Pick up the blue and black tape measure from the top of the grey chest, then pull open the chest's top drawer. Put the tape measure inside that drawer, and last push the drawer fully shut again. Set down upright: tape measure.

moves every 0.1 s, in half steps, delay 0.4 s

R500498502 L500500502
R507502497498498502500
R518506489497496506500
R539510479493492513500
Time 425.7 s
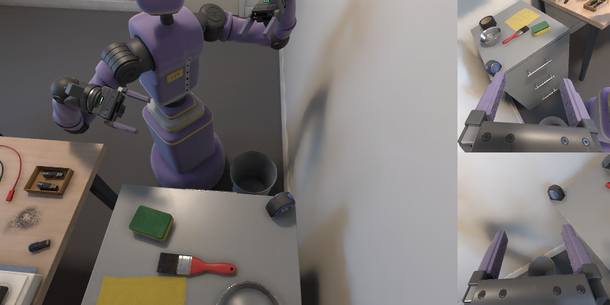C558 R446617347595515472469538413068e375656376 L511601400451534420428537559068e538636456

R561516467488488520500
R573520459485486524500
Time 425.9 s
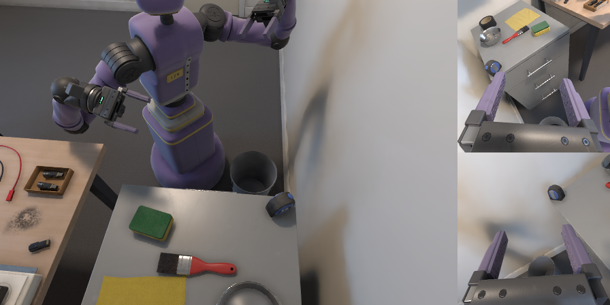C558 R446617347595515473469538413068e375656376 L511601400451534420428536559068e538637456

R576522458485486524500
R560518463486490520500
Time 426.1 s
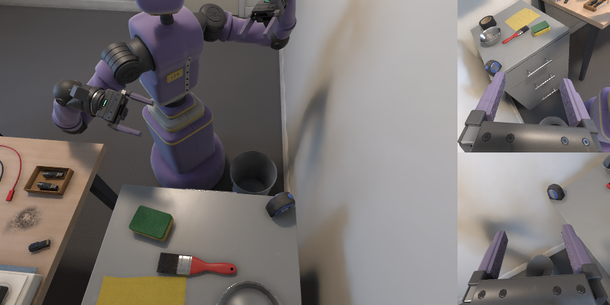C558 R449618345595518475470535411068e374655375 L511601400451534420428536559068e538637456

R540512475489494512500
R519504487495496505500 L497498504
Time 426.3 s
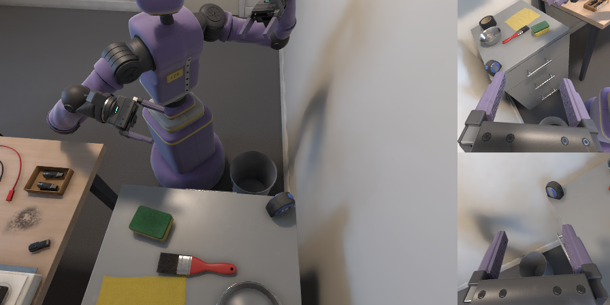C558 R459621339594527480473526407068e374642366 L511601399451534420428536559068e538637456

R505500497
hold
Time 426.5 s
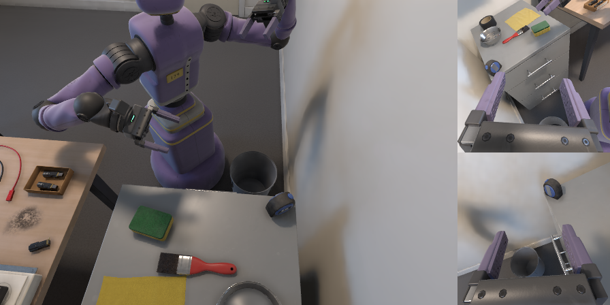C558 R466623335593532482475521405068e374635363 L511601399451534420428536559068e538637456

hold
hold
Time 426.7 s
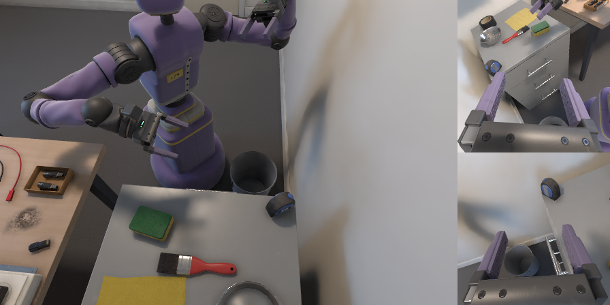C558 R470624333592535484477517404068e375623361 L511601400451534420428536559068e538636456

hold
R497498506
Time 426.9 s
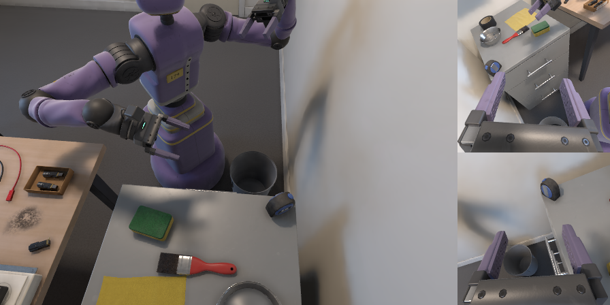C558 R470624332592535484477517404068e376623360 L511601400451534420428536559068e538636456

R497498507
hold
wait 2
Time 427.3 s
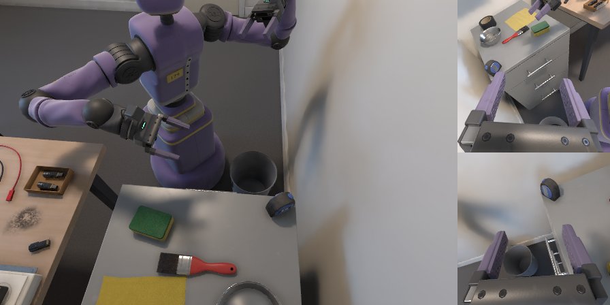C558 R470624332592535484476517404068e376623360 L511601400451534420428536559068e538636456

R498498502
R494498497500502500500
